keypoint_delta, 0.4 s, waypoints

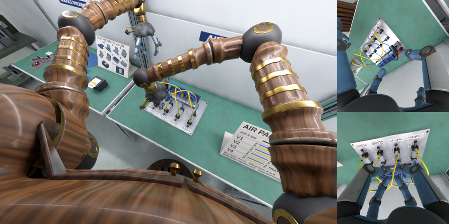R -38 612 443, 25 93 26, -11 -24 96, 28, tips 0 -23 179, 24 0 179, 0 24 179, -23 0 179. L -132 496 776, 14 95 -28, -85 26 46, 70, tips 0 45 177, 146 0 157, 0 -44 178, -144 0 159. Base. Camera 868, 0 87 50, 100 0 0

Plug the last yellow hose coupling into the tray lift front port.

R607452484497499507481501505t500500500i500500500m500500500r499500500 L501499500496500502504498498t500500500i500500500m500501500r498500498 B500500500
